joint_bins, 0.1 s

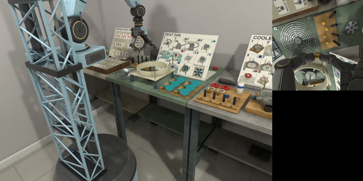R joints -4 26 -14 127 17 28 -1, 565 -63 965, 2 3 -100, 92 -38 0, 10, tips 0 -19 158, 30 126 156, 0 14 160, -30 121 160. Torso joints 555. Camera -541 -924 1322, 68 58 -45, 61 -79 -8

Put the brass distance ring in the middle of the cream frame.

141 125 130 132 127 127 110 0 128 128 128 128 128 128 128 128 128 128 128 128 128
